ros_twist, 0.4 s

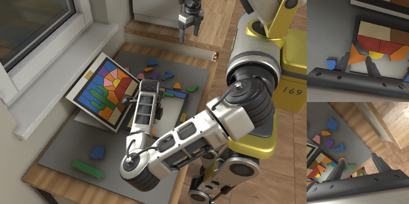R 300 -329 201, 0 0 -100, -50 -87 0, 81. L 328 111 62, 0 0 -100, -2 -100 0, 49. Base. Camera 132 637 839, 22 -63 -75, -94 -33 0

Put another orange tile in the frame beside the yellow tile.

right_twist: {linear: {x: 0.000, y: 0.000, z: 0.000}, angular: {x: 0.00, y: 0.00, z: 0.00}}
right_gripper: {position: 0.081}
left_twist: {linear: {x: -0.003, y: -0.025, z: -0.020}, angular: {x: 0.02, y: 0.01, z: 0.03}}
left_gripper: {position: 0.046}
cmd_vel: {linear: {x: 0.000, y: 0.000}, angular: {z: 0.000}}
